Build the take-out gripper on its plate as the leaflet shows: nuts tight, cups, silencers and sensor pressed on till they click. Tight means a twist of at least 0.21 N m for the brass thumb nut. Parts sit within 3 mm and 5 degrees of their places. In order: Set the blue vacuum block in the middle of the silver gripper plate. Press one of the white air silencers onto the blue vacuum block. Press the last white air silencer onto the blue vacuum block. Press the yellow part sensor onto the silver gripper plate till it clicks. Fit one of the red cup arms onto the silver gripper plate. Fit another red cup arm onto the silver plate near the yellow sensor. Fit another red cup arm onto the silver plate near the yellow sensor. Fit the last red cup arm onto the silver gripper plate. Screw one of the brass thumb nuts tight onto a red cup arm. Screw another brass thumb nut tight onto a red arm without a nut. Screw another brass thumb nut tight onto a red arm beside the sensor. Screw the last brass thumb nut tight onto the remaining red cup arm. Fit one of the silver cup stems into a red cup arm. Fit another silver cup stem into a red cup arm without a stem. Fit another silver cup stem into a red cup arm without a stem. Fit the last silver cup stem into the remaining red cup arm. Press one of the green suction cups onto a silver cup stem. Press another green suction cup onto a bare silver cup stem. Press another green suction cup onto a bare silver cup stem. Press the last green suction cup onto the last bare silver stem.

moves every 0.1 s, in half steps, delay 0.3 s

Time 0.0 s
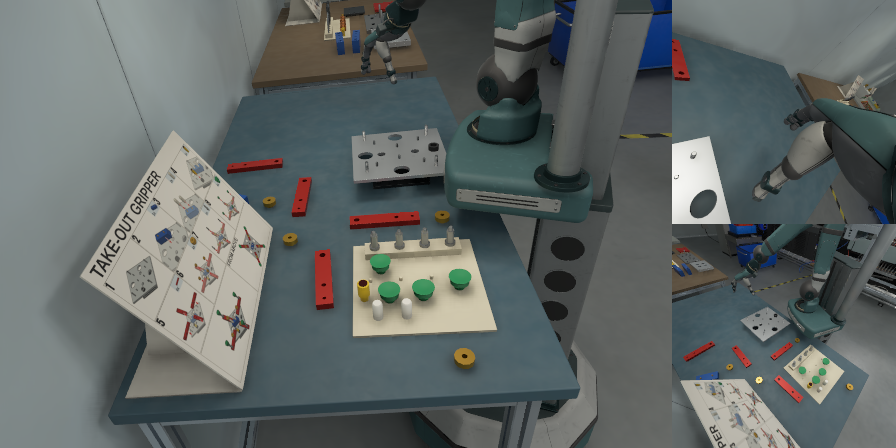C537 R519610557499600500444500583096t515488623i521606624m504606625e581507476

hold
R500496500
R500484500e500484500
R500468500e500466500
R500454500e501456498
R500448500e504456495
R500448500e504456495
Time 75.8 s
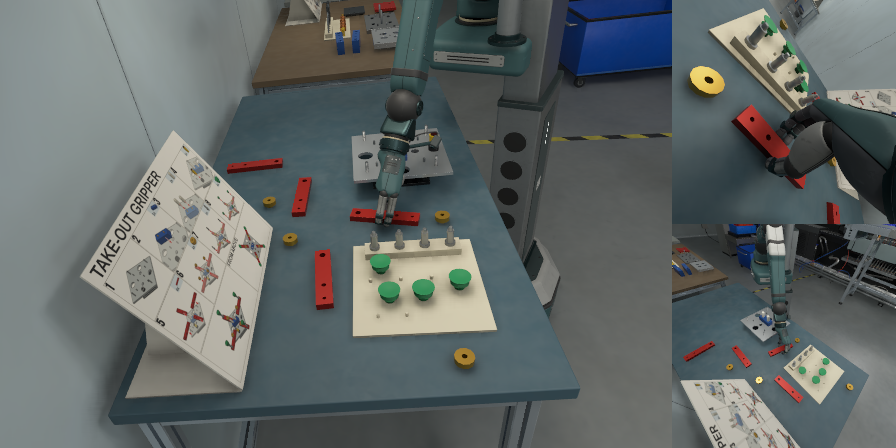C537 R514656465479598506474500404032t515522624i524570625m506568626e554531533

Ri500494500
Rt500504499i500498499m500498499
Rt500512498i499495498m500494499
Rt501519496i499493497m500491498
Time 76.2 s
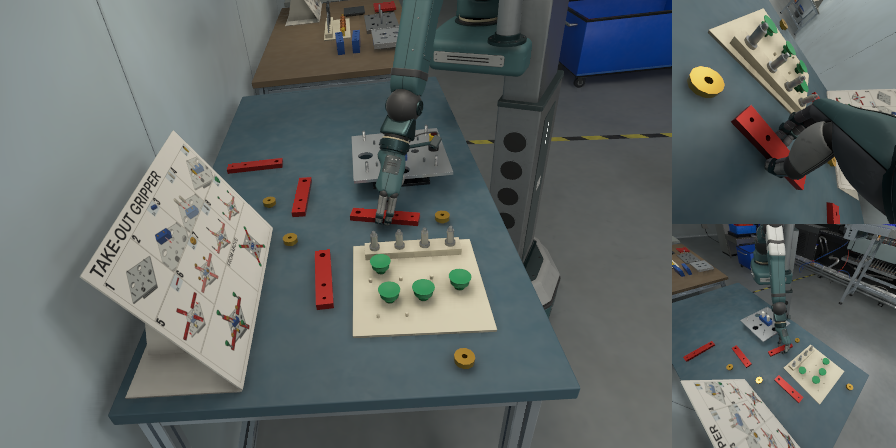C537 R514656465479598506474500404031t515520624i524566626m506566625e554531533

Rt501519496i499491498m500492498
Rm500492497
hold
Ri498491497
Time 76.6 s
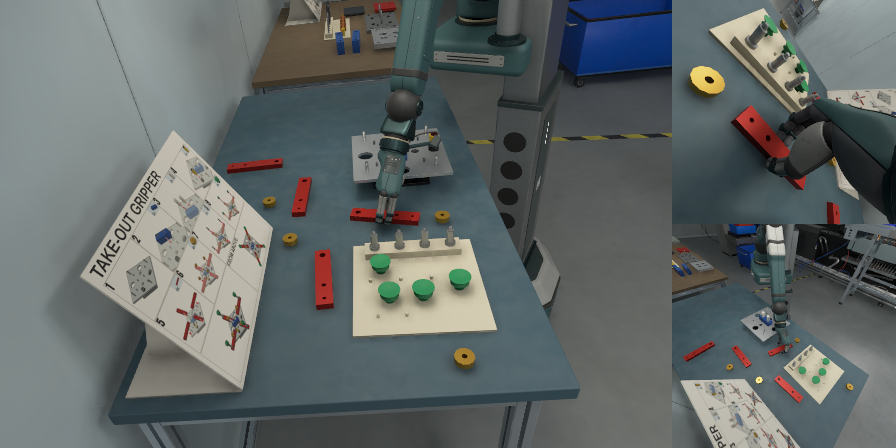C537 R514656465479598506474500404027t515523624i524565625m506564625e554531533

hold
R499496502
R499468504
R497432508500502500500t502516497i499493498m499493498
R495408528498504499500t501514497m499494498
R493406552500508500500
R490408566501510498500t501515496m500492497
R487410574501512498500t501517496i499491498
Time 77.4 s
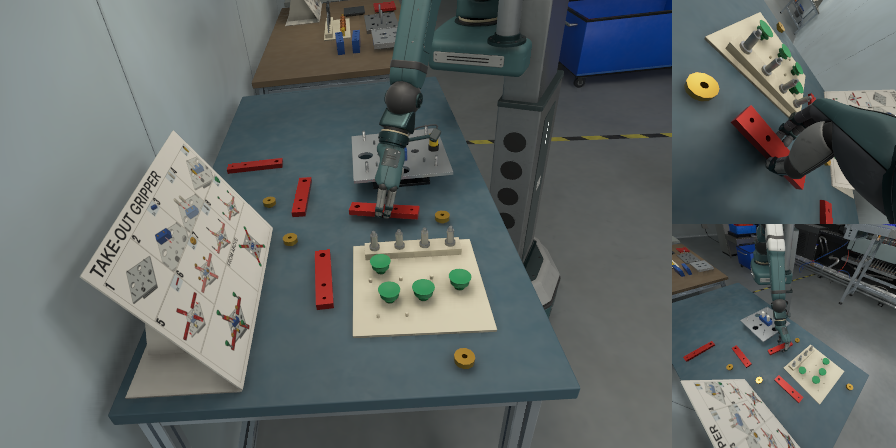C537 R513650466479598506473501404027t515522624i523564625m506564625e555526536

R486420584501514498500t501518496m500491497
R484432592501514498500
R480452601501518498500i499491497
R480470609501520498500
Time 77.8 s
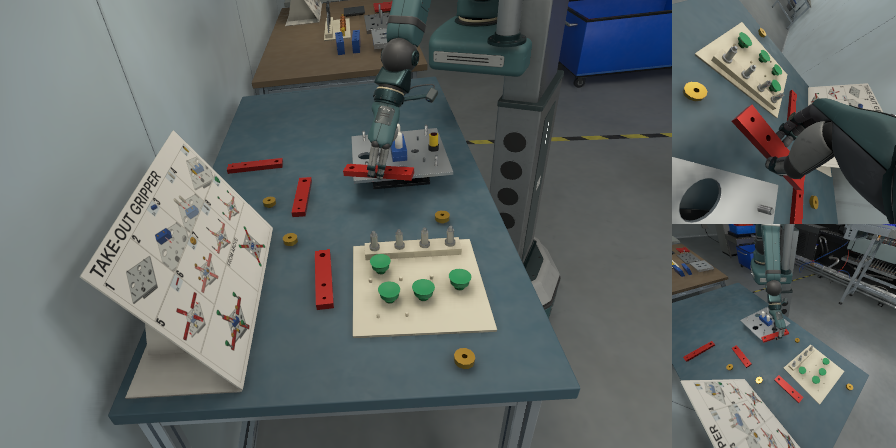C537 R512631478481598507467500406027t515523624i523565625m506564625e559509548

R478486615501522498500
R477498617501522498500
R478512615501524498500
R478522615501526498500
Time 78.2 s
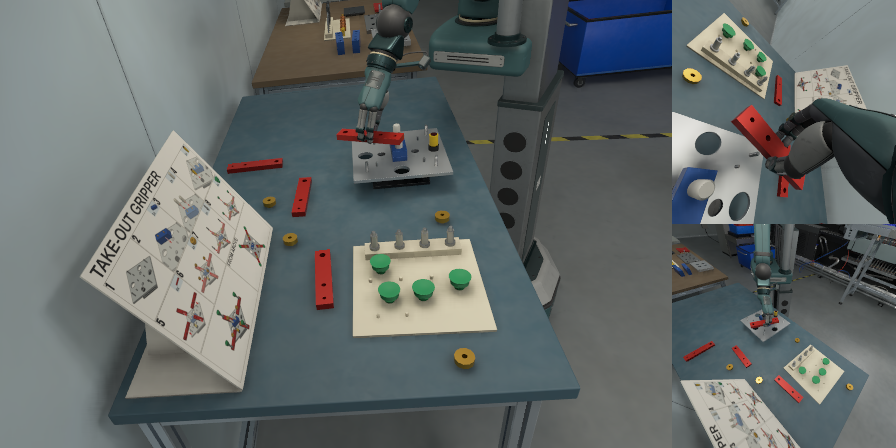C537 R509620498483598509456500410027t515522624i524564625m506564625e562498562

R478530615501526498500
R480538607501526498500
R485550581500520500500
R488554553500512500500
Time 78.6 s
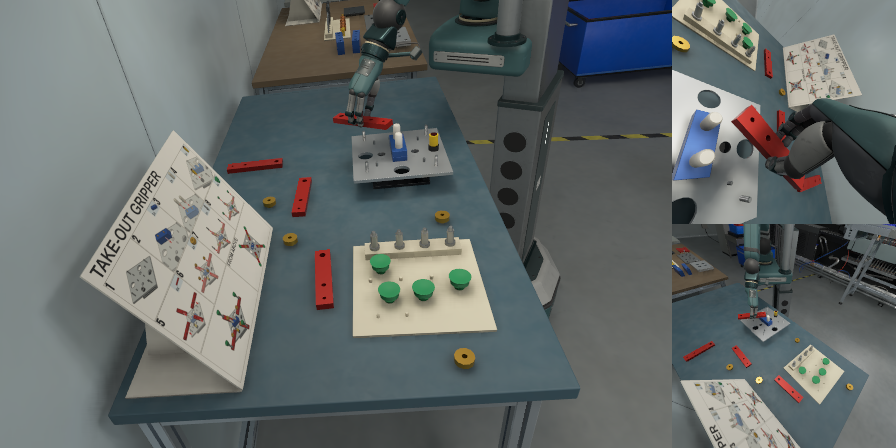C537 R505622521486598511441500419027t515522624i524564625m506564625e561494571

R493538527
hold
hold
hold
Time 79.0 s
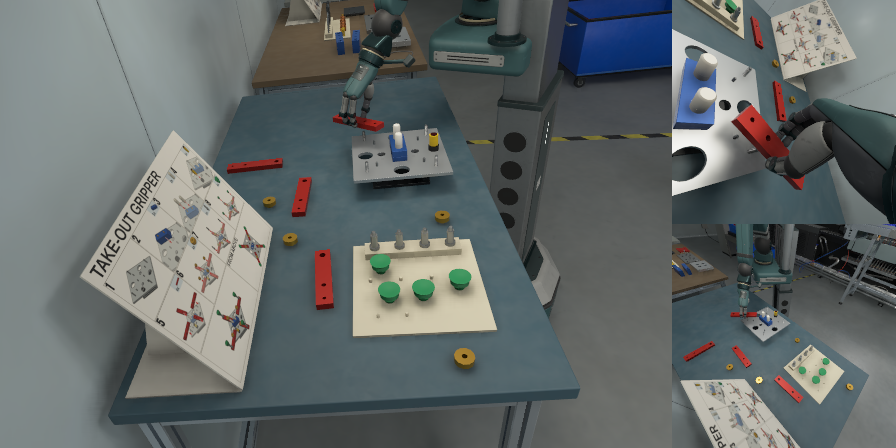C537 R502632538488599512430500428027t515522624i524564625m506564625e553497573

R499500502500500500500
hold
hold
Ri499492498m499491496
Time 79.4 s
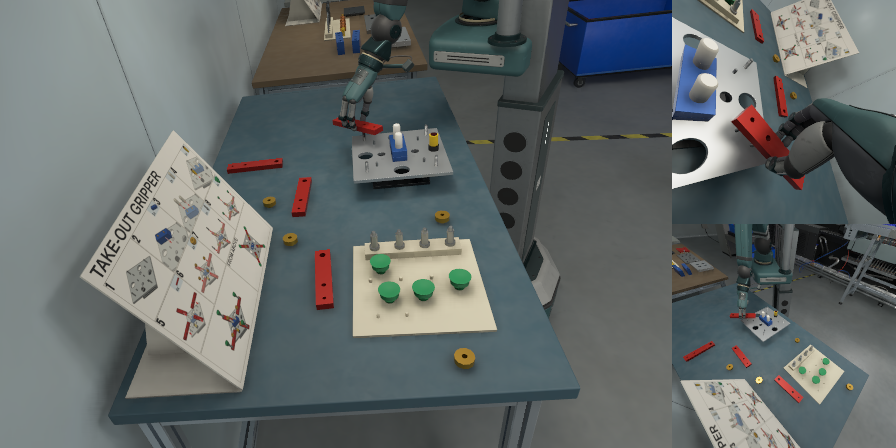C537 R502634539488598513430500429027t515522624i524564625m506564625e552499572

hold
hold
R499500502
R497504503
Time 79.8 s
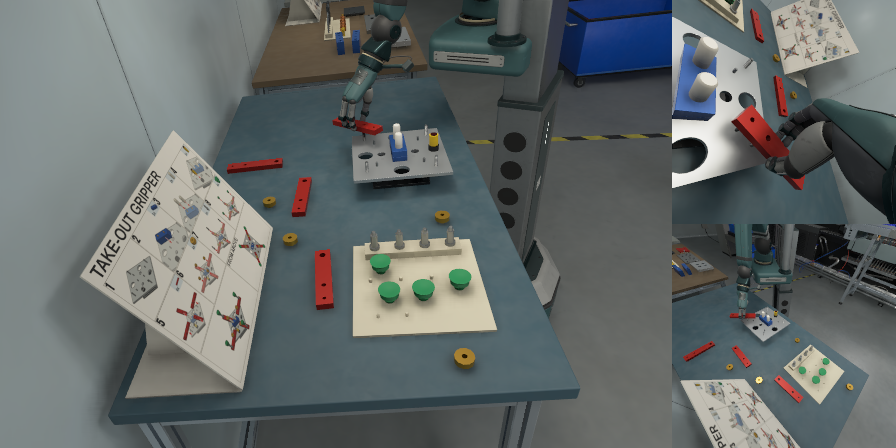C537 R502634539488598513430500429027t515522624i524564625m506564625e552499572

R497508503500502500500
R497510503
R499510502
R500510500
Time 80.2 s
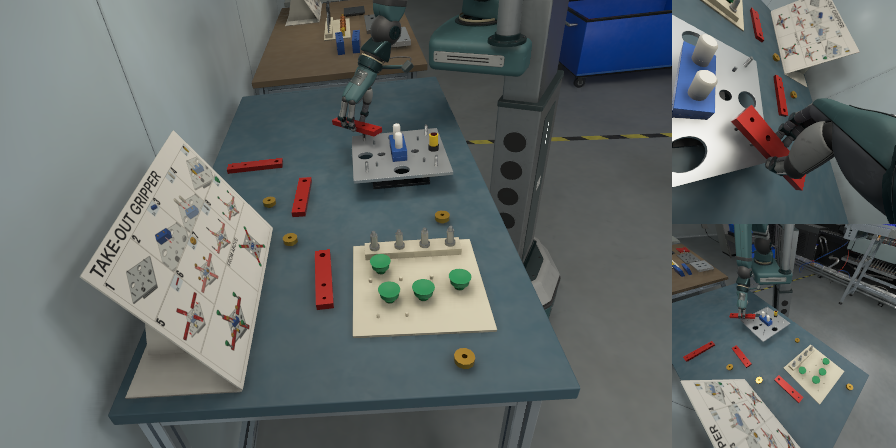C537 R501634539488598513430501429027t515522624i524564626m506564625e551499572

R500510500
R500510500
R500510500
R502510501
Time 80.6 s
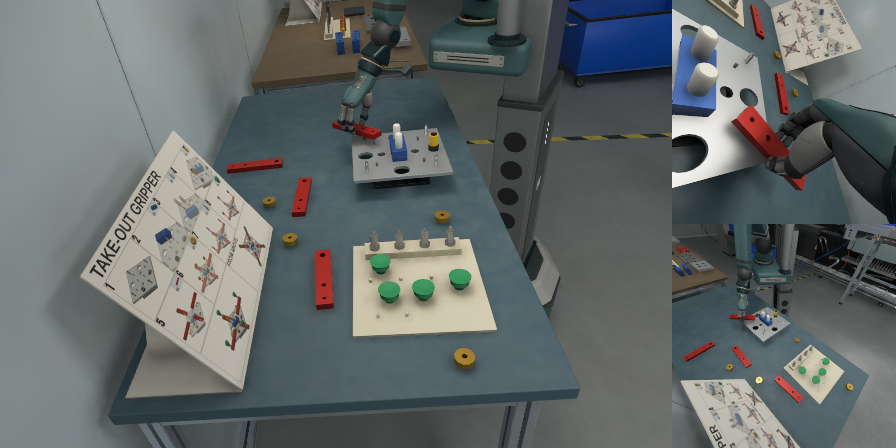C537 R501637540488598513429500429027t515522624i524564626m506564625e549501571

R502510501
R500510500
R500510500
R500510500
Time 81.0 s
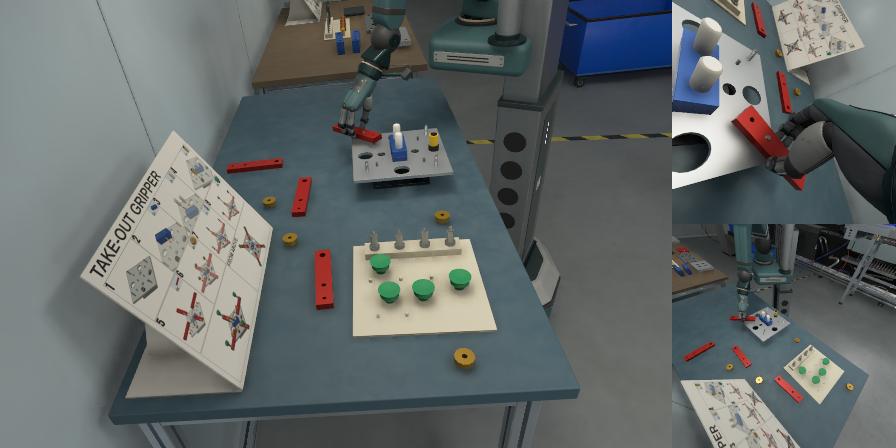C537 R501639540488598513429501429027t515522624i524564626m506564625e547502570

R500510500
R500510500
R500498500
hold
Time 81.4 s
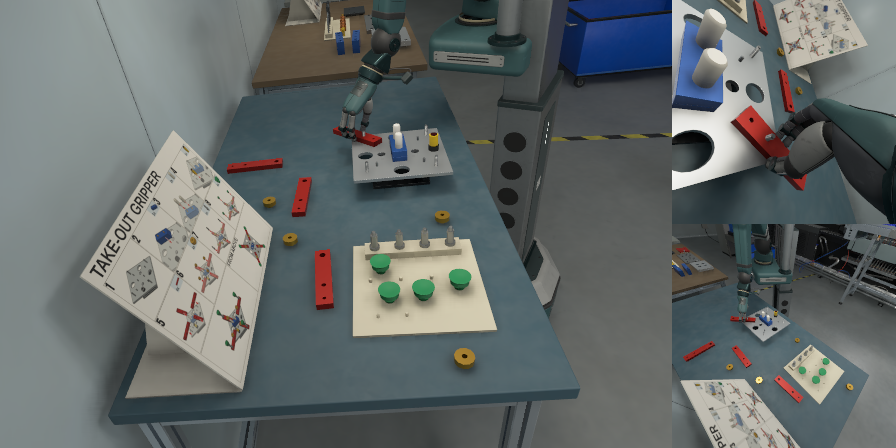C537 R501642539488598513429500429027t515522624i524564625m506564625e546504569

hold
hold
hold
hold
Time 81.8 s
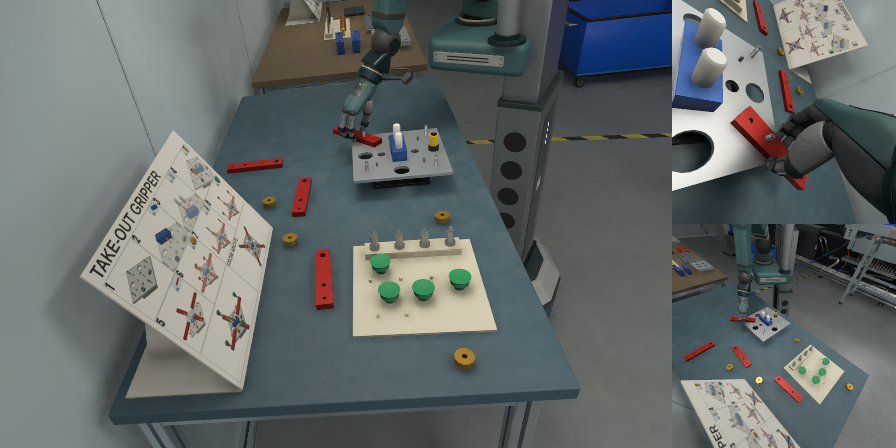C537 R501642539488598513429501429027t515522624i524564626m506564625e546504569

Rt501515497i499494498m500493497
R499500502t500506499i500498499m500497499
Rt500499500i500501500m500501500
Rt500497500i500503500m500503500
Rt500495500i500505500m500505500
Rt500492500i500512500m500512500
Rt500496500i500509500m500509500
Rt499500500
R500494500t500498500i500505500m500505501
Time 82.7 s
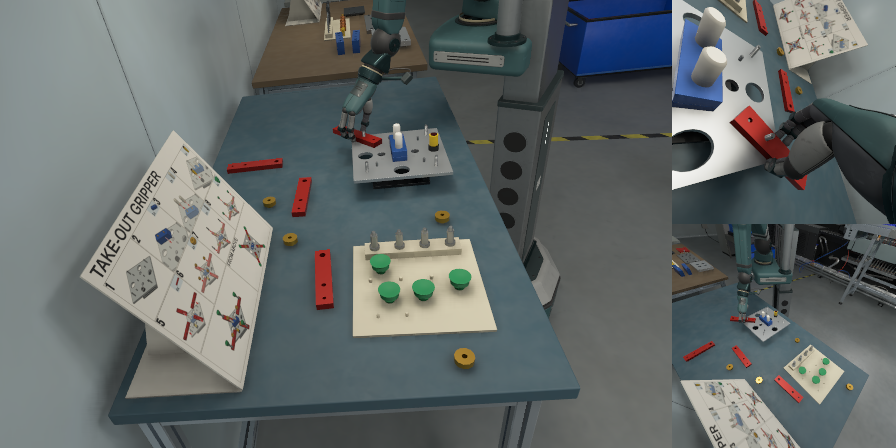C537 R501642540488598513429501429033t515519624i524568625m506567625e545504569

R489468501497502501500t500489500i500513500m500514501
R472446503497508501500m500513500
R442452508492514504500
R414472511489520507500
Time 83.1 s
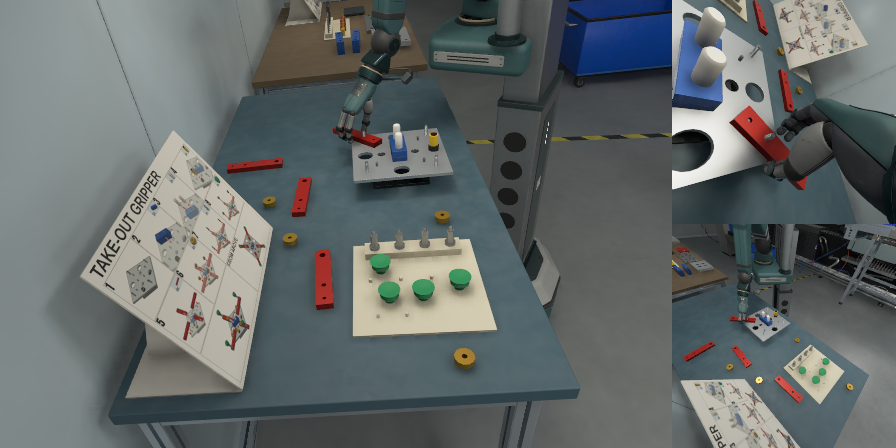C537 R501641540488598513429500429047t515515625i524577626m506577625e546504569

R401486513487524506500
R398490514487524508500
R400494515487522508500
R400502515487520508500
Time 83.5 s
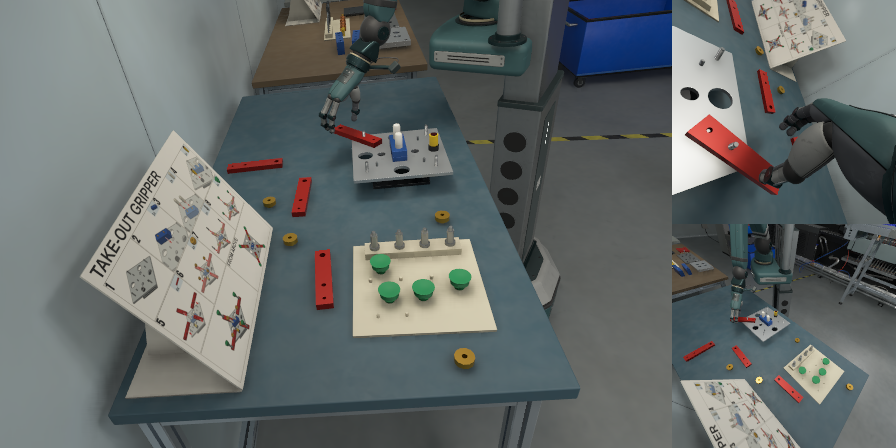C537 R490632540486599509423495436070t515505625i524589626m506590625e548501574

R400510515486520510500
R400518515486518510500
R402522515488516511500
R404528514488516511500
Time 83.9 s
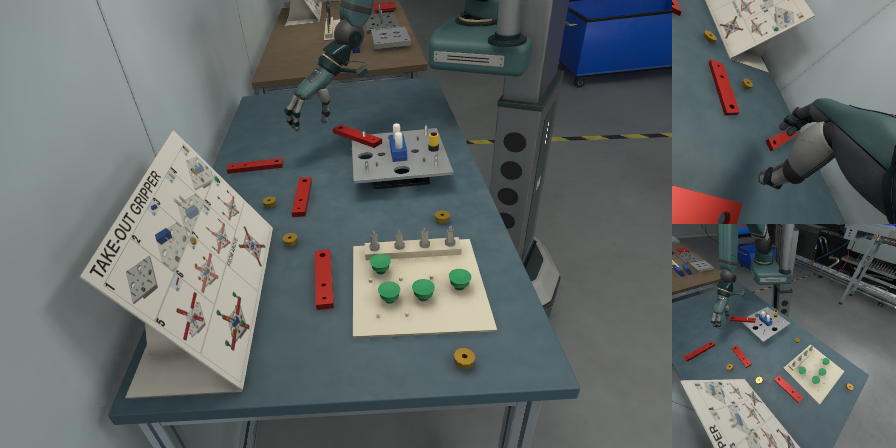C537 R469631542483599502414486451070t515504624i524589626m506590625e540506576

R407532513486516510500
R413538513489514509500
R442548510492508506500
R473556506496504505500
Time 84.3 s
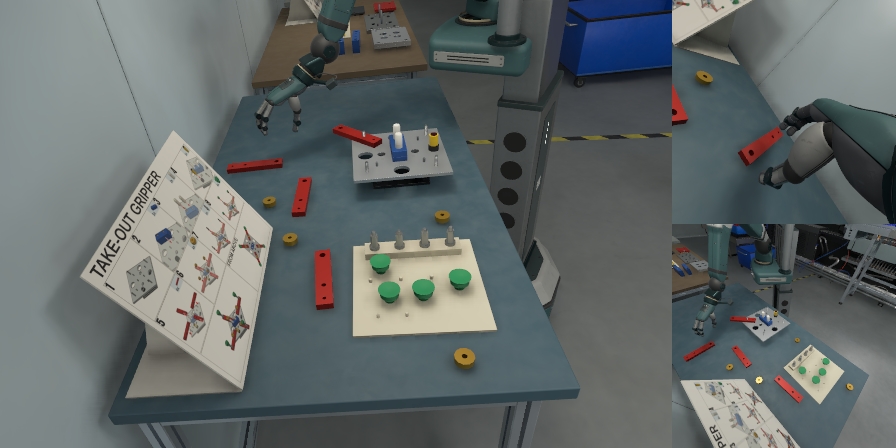C537 R448636544477597496410477463070t515504624i524589626m506590625e529517576

R493540502
hold
hold
hold
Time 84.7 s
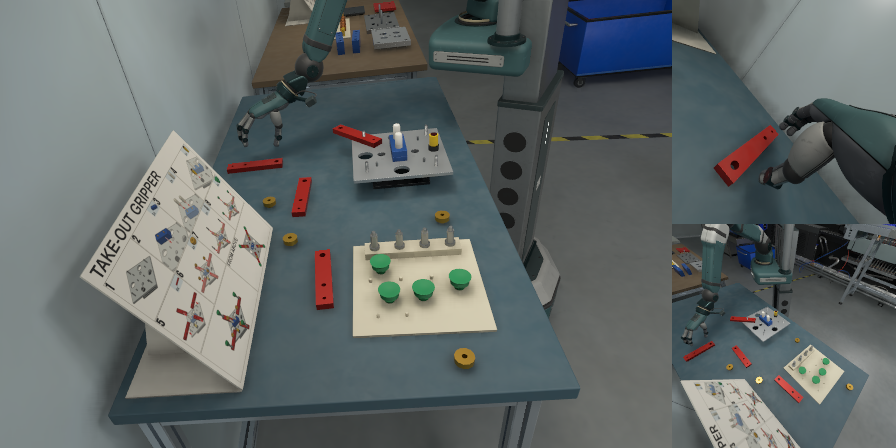C537 R435645546473596492409471472070t515504624i524589626m506590625e521529576

hold
R498524499
R498544493498500499500
R498538474498496499500
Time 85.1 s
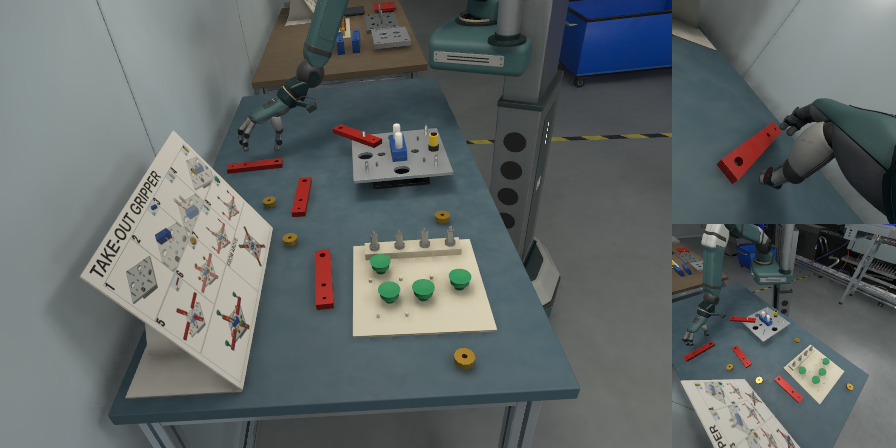C537 R435647546472596491409470472070t515504624i524589626m506590625e520531576

R502518456500494500500
R504504446500492500500
R505502442500490500500
R499502441500490500500
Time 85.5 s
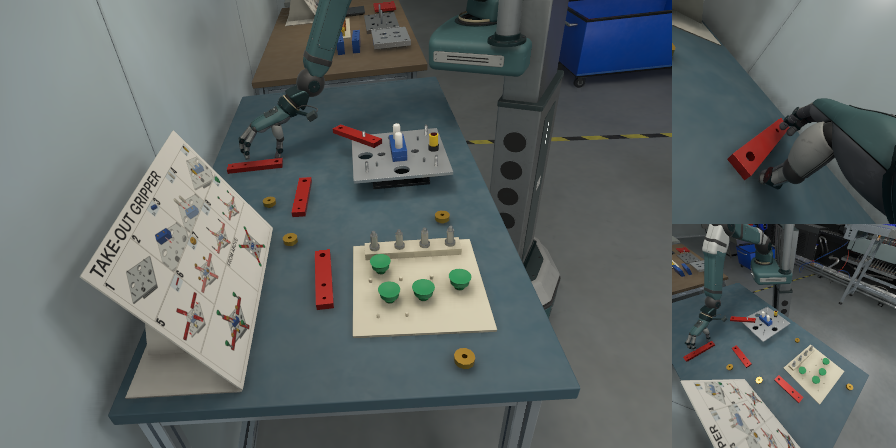C537 R435653543472596491409471471070t515504624i524589626m506590625e518536575

R495502441500492500500t502500500
R490502444499492502500
R483502444499492502500t503500500
R478502446
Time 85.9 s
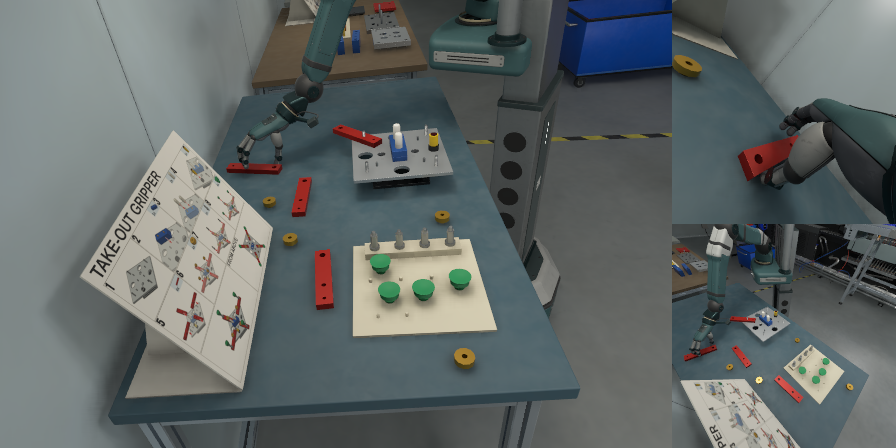C537 R435654532473596489411471465070t514504624i524589626m506590625e519539569

R473502449498496499500
R468502451499496502500t503501500
R464502456499496502500
R460502461
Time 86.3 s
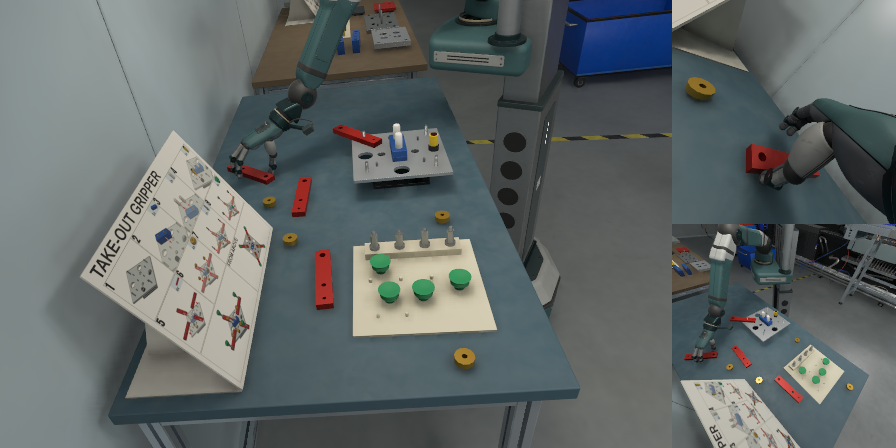C537 R432654521474596488413471460071t514503624i524589626m506590625e520543565

R464502471500498500500
R479502499503502492500t501502501
R494502530507504485500
R492502548509506480500t499502501
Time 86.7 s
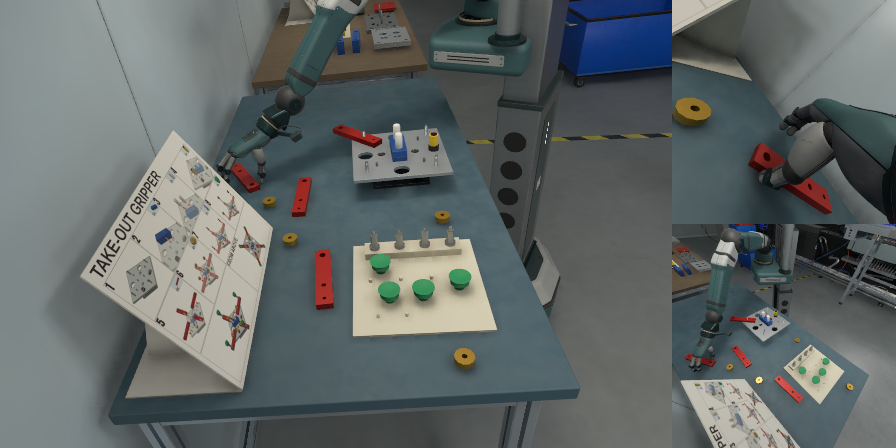C537 R425654511475596487414472458071t516503624i524589626m506590625e519551562

R486504552510508476500
R482506553512508472500t498500499
R481506549511508474500t498499499
R489502532508504484500
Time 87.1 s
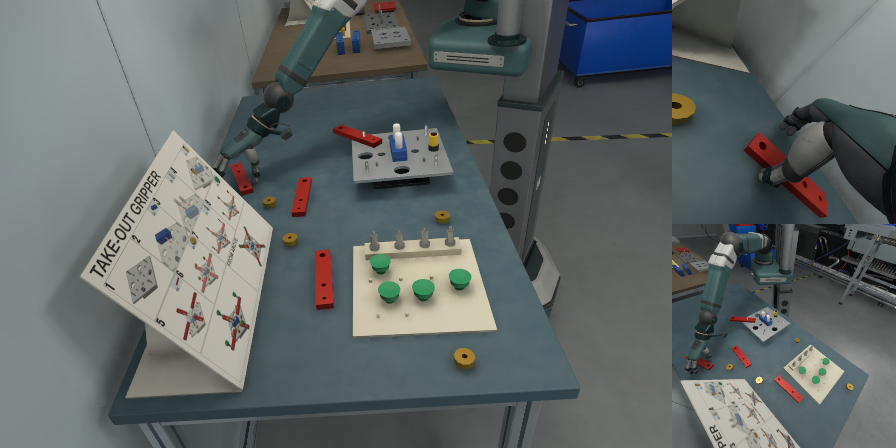C537 R422654515484598492411482459070t517505625i524589626m506590625e518553563

R495500513502502494500
hold
hold
hold
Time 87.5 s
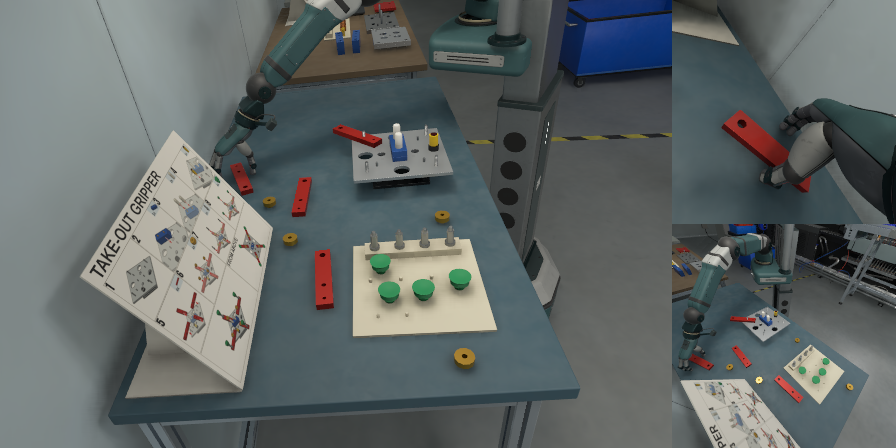C537 R419656524500600500407500463070t515505624i524589626m506590625e515558567

R509500499498502499500t500506500i500495500m500495500
R516502497496504501500
R513502498t500506500m500495500
R506502500498502499500t500505500i500495500m500495500
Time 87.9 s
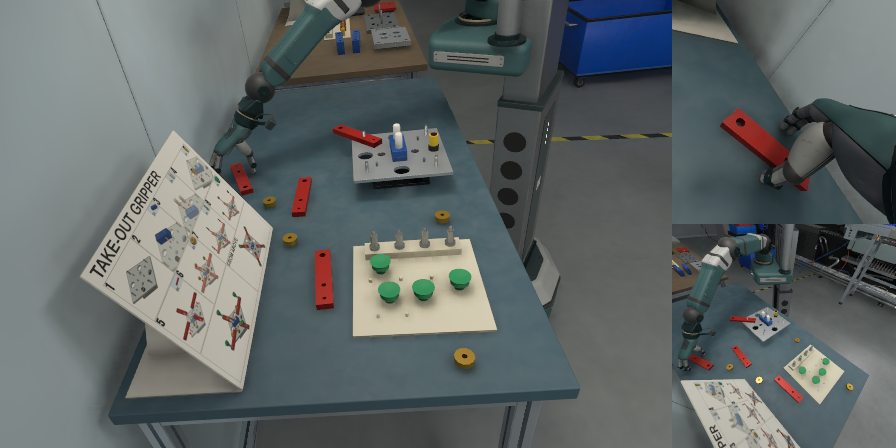C537 R419656525501600500407500463070t515505624i524589626m506590625e515558567

Rt500505500i500495500m500495500
Rt500504500i500495500m500495500
Rt500504500i500495500m500495500
Rt500504500i500495500m500495500
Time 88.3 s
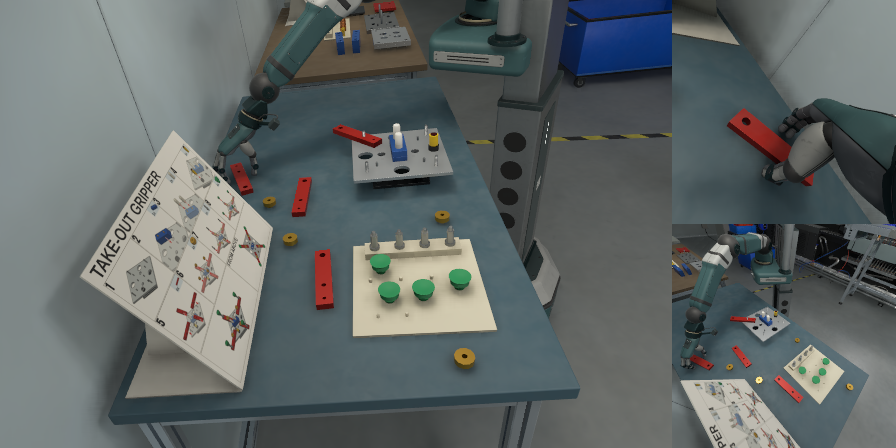C537 R422656524501600497406500465056t515512624i524582626m506583625e516556567

Ri500495500m500495500
Rt500504500i500495500m500495500
Rt500504500i500495500m500495500
Rt500504500i500494500m500495500
